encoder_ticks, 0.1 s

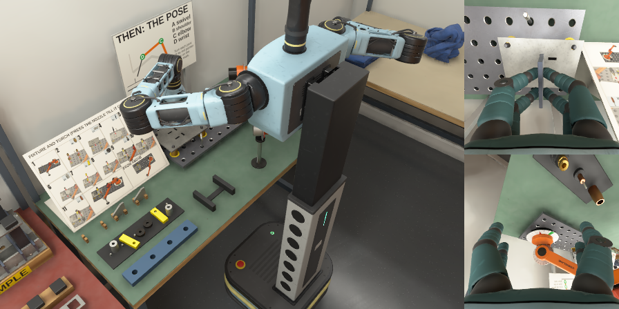R joints 97 144 -110 135 97 -62 -140, 252 -420 1040, 41 29 -87, -58 81 0, 112, tips 19 -66 131, 19 66 131, -19 66 131, -19 -66 131. L joints 75 43 -86 106 78 -88 -26, 446 145 1014, -1 1 -100, -2 100 1, 0, tips 19 7 130, 19 -9 131, -19 -8 131, -19 7 130. Torso joints 824. Base. Camera -520 880 1987, 48 -52 -70, -74 -68 -1
3150,3691,795,3587,3153,1345,456,112,19,-66,131,19,66,131,-19,66,131,-19,-66,131,2899,2537,1071,3250,2936,1051,1750,0,19,7,130,19,-9,131,-19,-8,131,-19,7,130,824,0,0,2048

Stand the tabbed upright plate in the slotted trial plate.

3150,3692,794,3587,3153,1346,453,112,19,-66,131,19,66,131,-19,66,131,-19,-66,131,2868,2518,1045,3217,2898,1100,1736,0,19,-15,117,19,26,105,-19,26,105,-19,-26,106,825,0,0,2048
